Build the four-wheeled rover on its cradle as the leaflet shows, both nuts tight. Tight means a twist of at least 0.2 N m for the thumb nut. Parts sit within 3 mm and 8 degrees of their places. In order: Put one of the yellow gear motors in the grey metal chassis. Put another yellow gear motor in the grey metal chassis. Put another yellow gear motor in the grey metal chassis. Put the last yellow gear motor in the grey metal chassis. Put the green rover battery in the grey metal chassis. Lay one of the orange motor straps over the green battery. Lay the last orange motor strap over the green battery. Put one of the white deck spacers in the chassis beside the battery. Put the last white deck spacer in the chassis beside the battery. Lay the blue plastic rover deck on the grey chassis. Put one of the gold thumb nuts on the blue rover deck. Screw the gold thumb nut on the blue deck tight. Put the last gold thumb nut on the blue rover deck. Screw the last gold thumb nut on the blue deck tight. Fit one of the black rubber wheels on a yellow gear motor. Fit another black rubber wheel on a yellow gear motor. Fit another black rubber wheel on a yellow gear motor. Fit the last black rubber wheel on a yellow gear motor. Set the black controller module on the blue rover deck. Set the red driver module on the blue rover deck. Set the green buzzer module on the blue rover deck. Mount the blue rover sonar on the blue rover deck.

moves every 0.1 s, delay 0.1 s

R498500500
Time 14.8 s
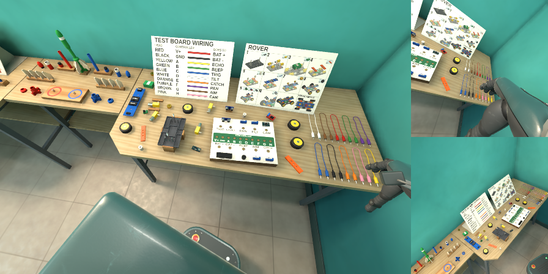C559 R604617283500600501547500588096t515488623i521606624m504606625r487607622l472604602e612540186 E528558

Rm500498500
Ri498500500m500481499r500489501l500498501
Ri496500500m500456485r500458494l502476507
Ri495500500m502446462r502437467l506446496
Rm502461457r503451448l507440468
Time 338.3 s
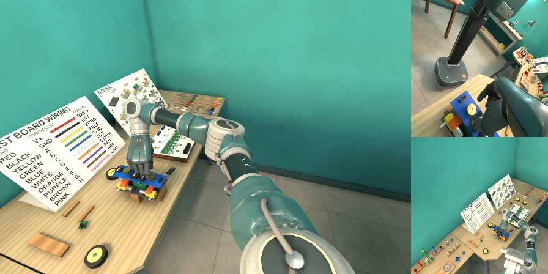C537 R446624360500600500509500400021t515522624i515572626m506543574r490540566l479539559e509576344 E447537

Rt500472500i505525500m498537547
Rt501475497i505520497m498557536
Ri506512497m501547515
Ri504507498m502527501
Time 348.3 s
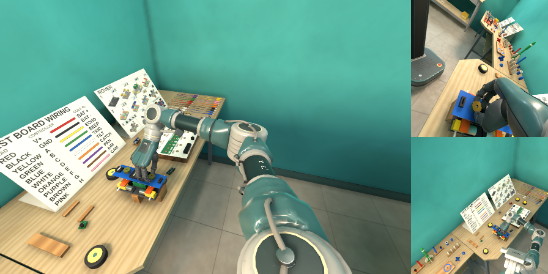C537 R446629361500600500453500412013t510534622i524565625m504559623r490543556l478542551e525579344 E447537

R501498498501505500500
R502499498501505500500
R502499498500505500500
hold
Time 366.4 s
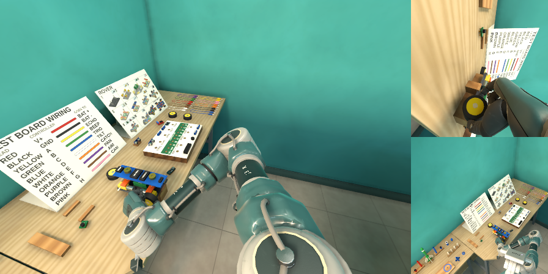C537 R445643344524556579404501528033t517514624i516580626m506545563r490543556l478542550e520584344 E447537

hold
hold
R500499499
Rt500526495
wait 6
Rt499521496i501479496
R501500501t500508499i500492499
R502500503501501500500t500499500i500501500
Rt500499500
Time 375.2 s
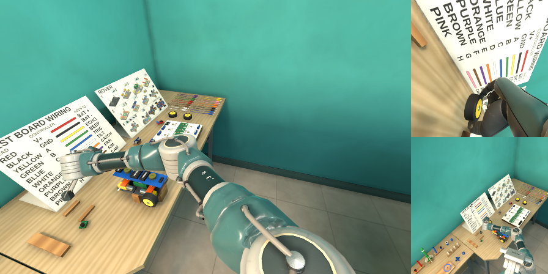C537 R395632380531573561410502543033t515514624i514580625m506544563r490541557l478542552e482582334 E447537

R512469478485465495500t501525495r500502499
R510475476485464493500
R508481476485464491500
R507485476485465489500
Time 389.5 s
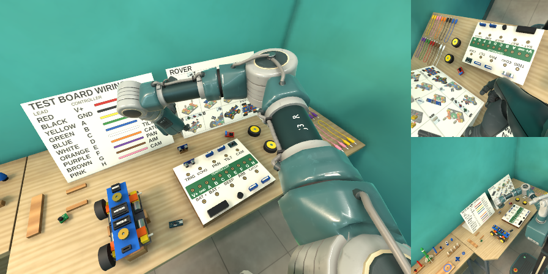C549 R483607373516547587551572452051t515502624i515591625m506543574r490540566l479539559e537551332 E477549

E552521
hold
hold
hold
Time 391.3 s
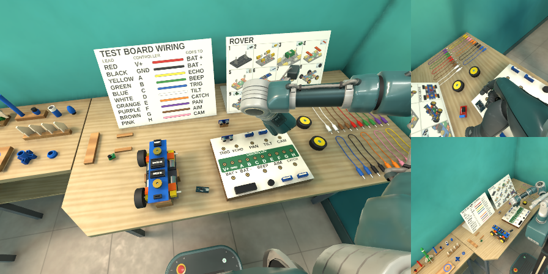C555 R562617352523564573573538444051t515502624i515591625m506543574r490540566l479539559e597549299 E490554

R553523475491488487500
R552524476492488487500
R550525478493489488500
R548528483494490489500
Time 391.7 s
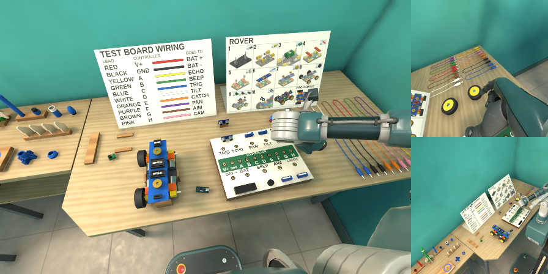C555 R585627342523569569588515455051t515502624i515591625m506543574r490540566l479539559e610554282 E490554

R544527489496492490500
R527520497498495494500
R510511503
R501504503
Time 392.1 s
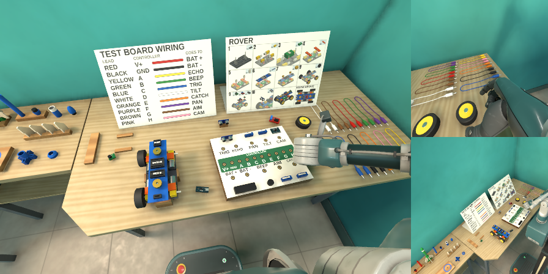C555 R603639338524571567594501466051t515502624i515592625m506543574r490540566l479539559e614557272 E490554

hold
Re502510493
Re502510493
hold
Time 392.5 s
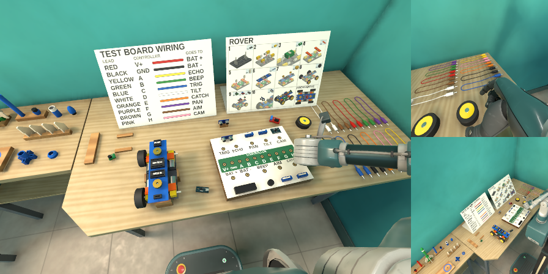C555 R603640338524571567594500466051t515502624i515592625m506543574r490540566l479539559e614557273 E490554

hold
R499499500
R498499500
hold
R499499499
hold
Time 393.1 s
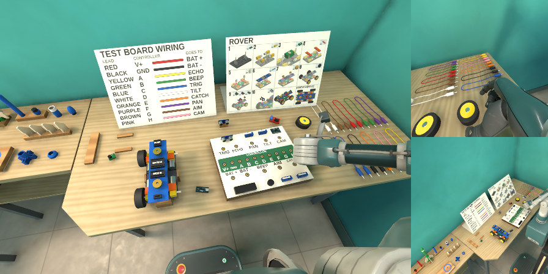C555 R603640339524571567594501466051t515502624i515592625m506543574r490540566l479539559e614557273 E490554

hold
R501504503500500499500
R503509508e496505507
R504514512499500500500e496508508
R504516512e495510509
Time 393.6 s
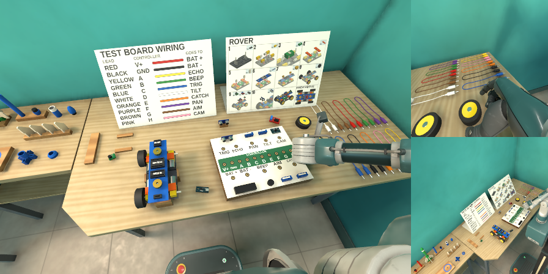C555 R604643341524571567594500466051t515502624i515592625m506543574r490540566l479539559e613558275 E490554

R503512510
R502507506
hold
hold
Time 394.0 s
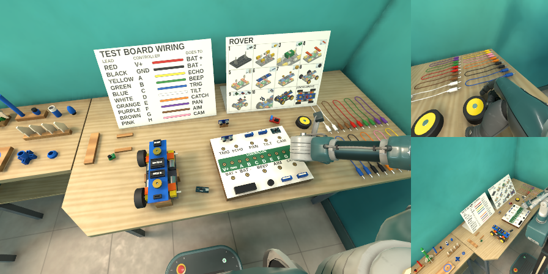C555 R605647345524571566594500466051t515502624i515592625m506543574r490540566l479539559e611561279 E490554

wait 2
Rt500503500i500496500
Rt500505500i500494500
Ri500494500
Rt500504500i500494500
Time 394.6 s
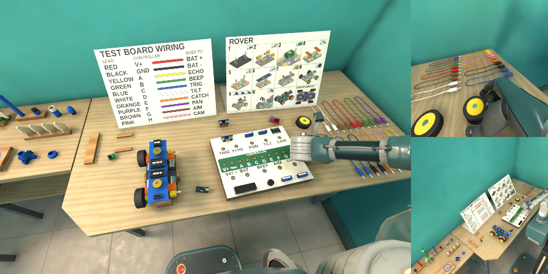C555 R605647345524571566594500466046t515504624i515588625m506543574r490540566l479539559e611561279 E490554

Rt500504500i500494500
Rt500504500i500495500
Rt500504500i500495500
Rt500504500i500495500
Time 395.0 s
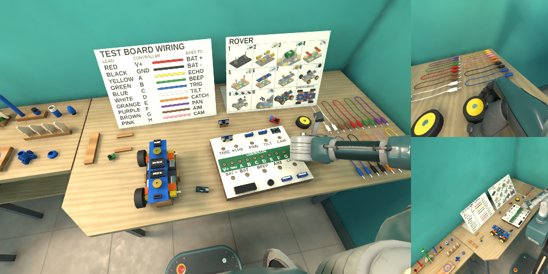C555 R605647345524571566594500466038t515509624i515581625m506543574r490540566l479539559e611561279 E490554

Rt501500500i500499500
Rt501509499i502491499m500500499r500500499l500500499
Rt501519498i502482497m500500497r500500497l500500497
Rt501525496i503476495l501500497
Rm500500497r500500497
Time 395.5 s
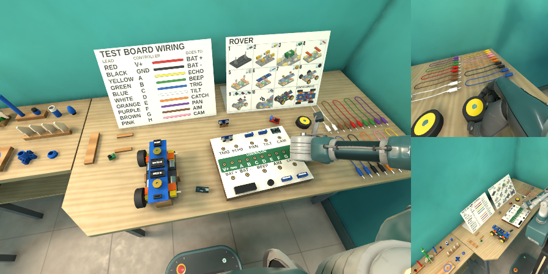C555 R605647345524571566594500466034t515511624i515578625m506543573r490540565l478539558e611561279 E490554

Rt502526496i503474495m500500497r500500497l501501498
Rm500500497l501500498
Rm500500497r500500497l500500498
Ri502475494m500500497l500500498
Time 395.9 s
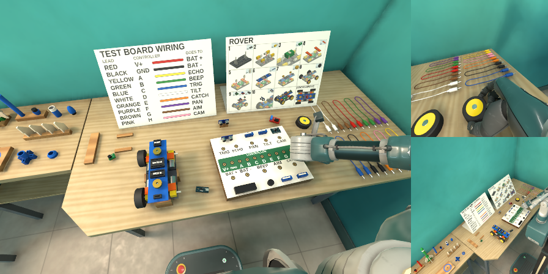C555 R605647345524571566594500466034t515512624i516577625m506544569r490540561l479540555e611561279 E490554

R499498500m500500497r500501497l500500498
R499492499
R497483497m500501498l500501498
R487470487502502504500m500501498r499501498
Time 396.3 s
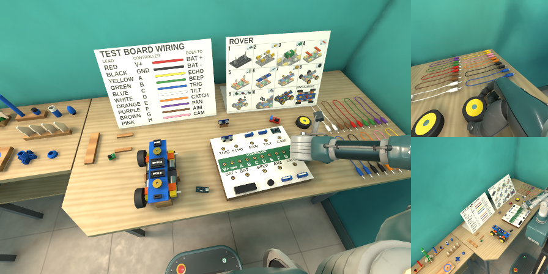C555 R605646345524571566594500466034t515512624i515577625m506544565r490541558l479540553e612561278 E490554

R473461477504504509500
R463464467502506512500
R456472463500508512500r500502499l500501499
R453479462496510513500
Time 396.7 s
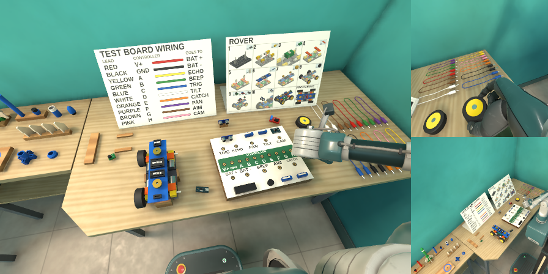C555 R596632337520572567591511461034t515512624i515577625m506545563r490542556l478541551e616558269 E490554

R451482463491511514500
R450484464486512516500
R450487464482513517500
R451489465478514519500
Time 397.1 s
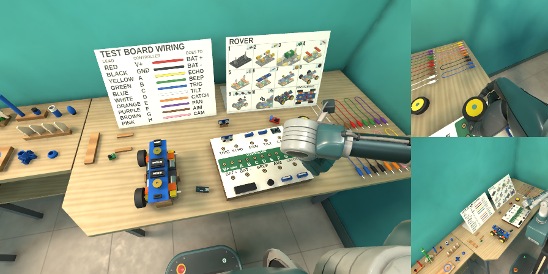C555 R576625320513582555580524445034t515512624i515577625m506545563r490543556l478542550e615557273 E490554

R451490466475514522500
R454492469473514524500
R457495472473514525500
R459497474475514526500
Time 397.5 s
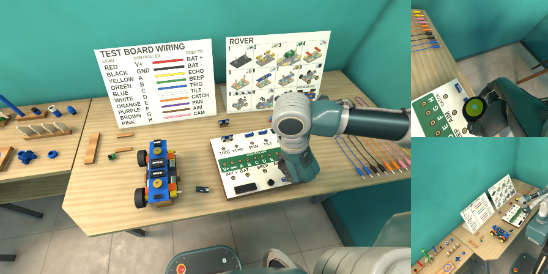C555 R555621305494597523560522423034t515512624i515577625m506545563r490543556l478542550e611555280 E490554

R459498475476514528500
R459500476478515529500e505501493
R458502477480516529500e504502492
R454504477484514525500e501506498
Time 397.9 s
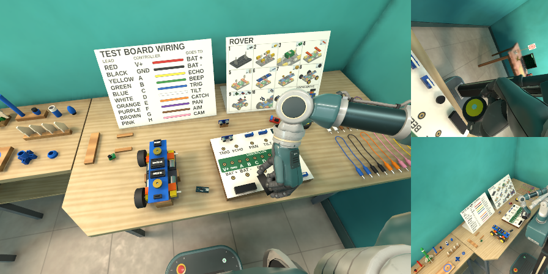C555 R537620293458591494536510407034t515512624i515577625m506545563r490543556l478542550e612556279 E490554

R449506476488511520500e496509508
R443509479493507512500
R439513485
R440519497
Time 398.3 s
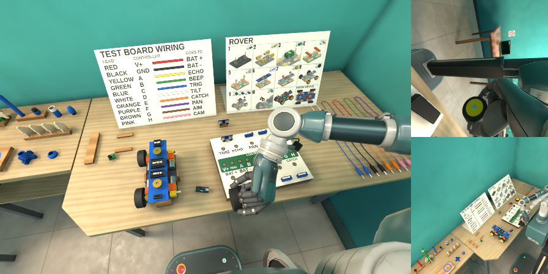C555 R515622284433574488519501402034t515512624i515577625m506545563r490543556l478542550e609559284 E490554

R445524510e457515548
R458528526e460514538
R471528535e467515526
R481520527
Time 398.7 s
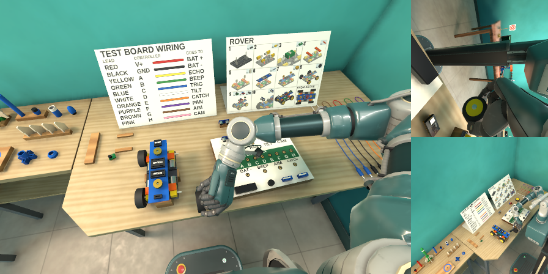C555 R493632287433573487519500402034t515512624i515577625m506545563r490543556l478542550e591565304 E490554

R487510513
R493503503
hold
hold
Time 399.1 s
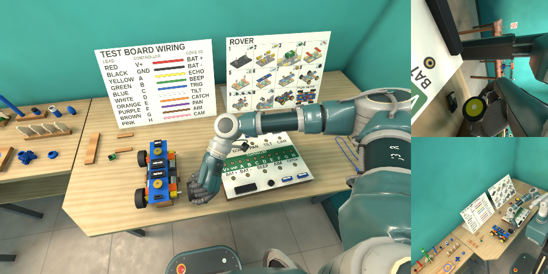C555 R487637295433573487518500402034t515512624i515577625m506545563r490543556l478542550e585569308 E490554

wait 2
R498500499
R496499499500501501500
R494499499
R494499499
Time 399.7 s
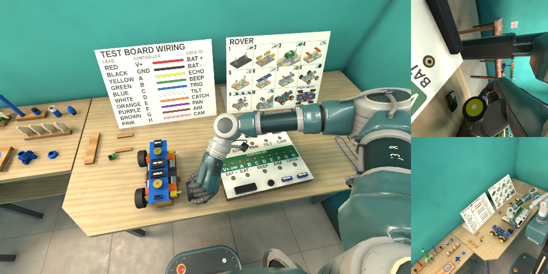C555 R486637295432572488518500402034t515512624i515577625m506545563r490543556l478542550e584569308 E490554

R493498499
R493498498500501500500
R494498498
R495499498
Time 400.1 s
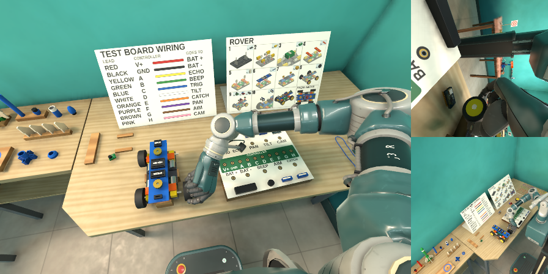C555 R484637295432572489517500401034t515512624i515577625m506545563r490543556l478542550e583570309 E490554

R495499498
R494500498
R494500498
R495500499
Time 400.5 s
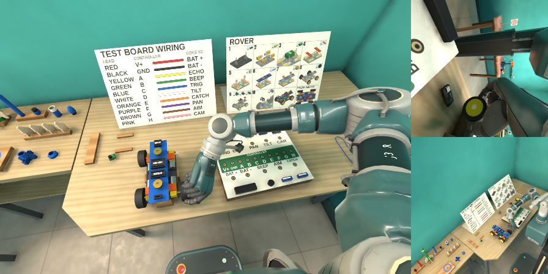C555 R482636295432572489516500401034t515512624i515577625m506545563r490543556l478542550e581570310 E490554

R495500499
R495500498e496498503
R494500498
R494499499
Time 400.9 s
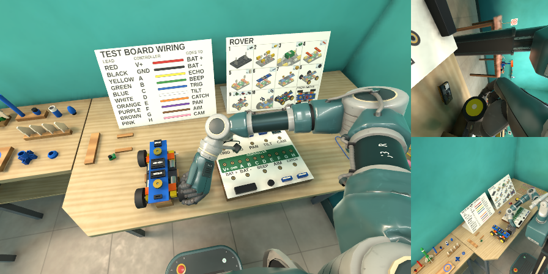C555 R480636294432572489517500401034t515512624i515577625m506545563r490543556l478542550e580570311 E490554

R493500499
R493500499
R499500499
hold
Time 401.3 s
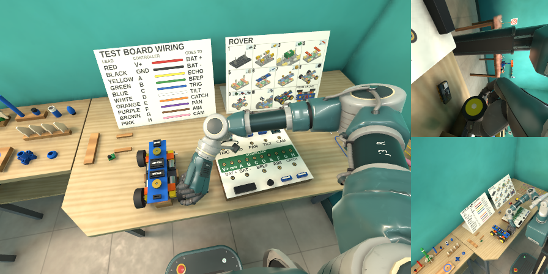C555 R479636294432572489517500401034t517512624i516577625m506545563r490543556l478542550e578570312 E490554

hold
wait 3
R499500499
hold
hold
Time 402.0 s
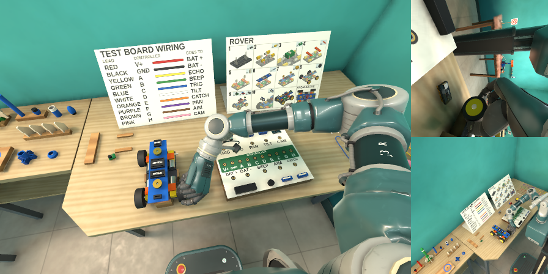C555 R480636294432572489516500401034t516512624i515577625m506545563r490543556l478542550e579570311 E490554

hold
R499500499
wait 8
Rt500515499i501486498
Rt500501500i500499500
Rt500499500i500501500
Rt500499500i500501500
Rt500498500i500501500
Rt500498500i500502500
Rt500493500i500509500m500499504r500499502l500499501
Rt499492500i500512500m500499507r500498506l501498505
Rt499495500i500508500m500499507r500499504l500498504
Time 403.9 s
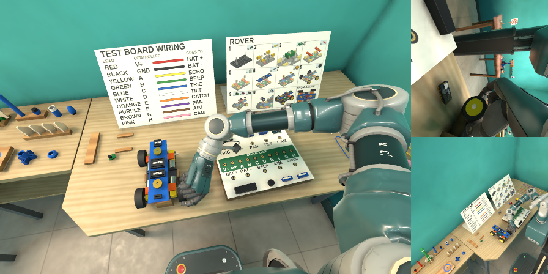C555 R480636294432572489516500401042t516507625i515583626m506544564r490543556l478542551e580570311 E490554

Rm500500506r500497504l500500504
Rm500500504r500498504l500499504
R499500499t500501500l501499504
R498500500
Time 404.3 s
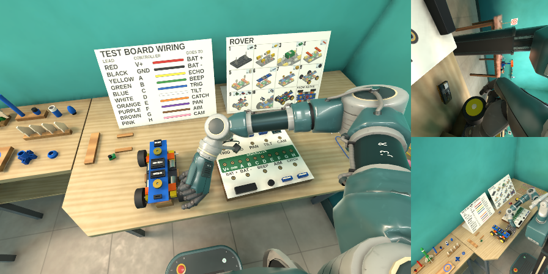C555 R480636294432572489517500401051t515501625i515591626m506543573r490540562l478540556e580570311 E490554

Rm500500501r500500502l501500502
R501498499
R507496500r500501501
R516490504500503500500r500501501
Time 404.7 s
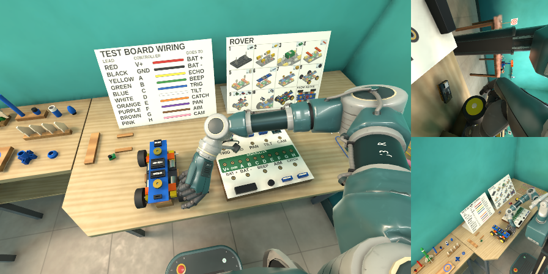C555 R480636294432572489517500401050t515502625i515591626m506543574r490539565l479539560e580570311 E490554

R529480511500510500500
R536473520500518500500e545481467
R535470531500526500500e546478461
R530470539500532500500
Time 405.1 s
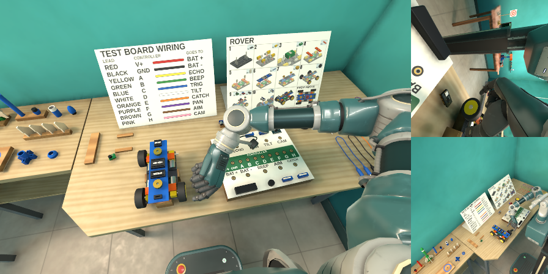C555 R491629300431572499502500400050t515502625i515591626m506543574r490540566l479539560e593565302 E490554

R526472543500536500500
R525475543500538500500
R524477542500538500500
R523479540501538500500
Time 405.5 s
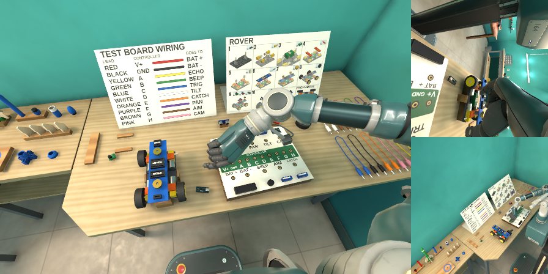C555 R503617320439572533452500412050t515502625i515591626m506543574r490540566l479539560e608559285 E490554

R522482539501538500500
R521484537501536500500
R519488533500533500500
R518490529500530500500
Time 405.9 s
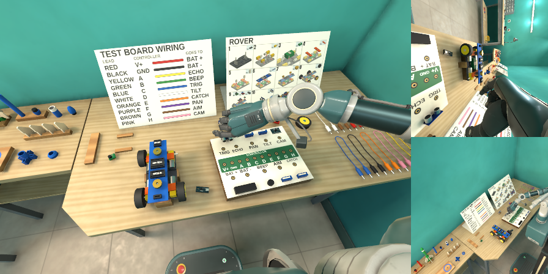C555 R514609338465572560413500450050t515502625i515591626m506543574r490540566l479539560e614556275 E490554

R517492527501529499500
R517494526501528499500e499494501
R518494526500528500500e499498504
R522496529500531499500
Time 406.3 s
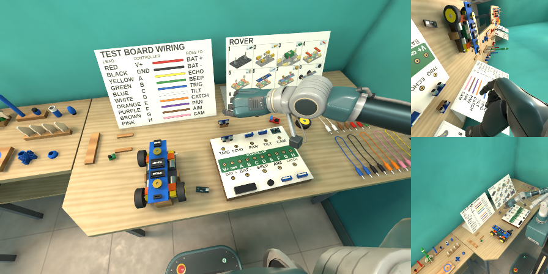C555 R524605351494572569400500491050t515502625i515591626m506543574r490540566l479539560e614554274 E490554

R527498534501536499500
R531500535501539499500
R533504533501539499500
R536509531501539499500
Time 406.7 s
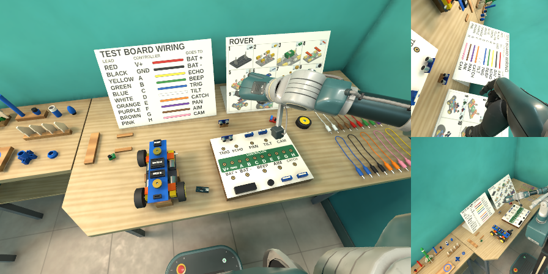C555 R536604365527572564408499540050t515502625i515591626m506543574r490540566l479539560e612555279 E490554

R539514528500539498500
R541518523500539498500
R543523519500539498500
R545529514500539498500
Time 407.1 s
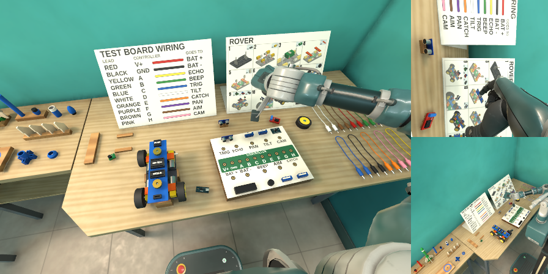C555 R554609376557572539445500583050t515502625i515591626m506543574r490540566l479539560e605558289 E490554

R547534509500538498500
R548539502500537498500
R547542497500535498500
R544542493500531499500
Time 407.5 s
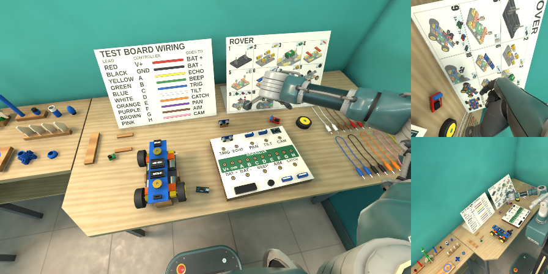C555 R575623380569572502497500600050t515502625i515591626m506543574r490540566l479539560e598564297 E490554

R539539491499526499500
R526528491499516499500
R513514494
R504504496
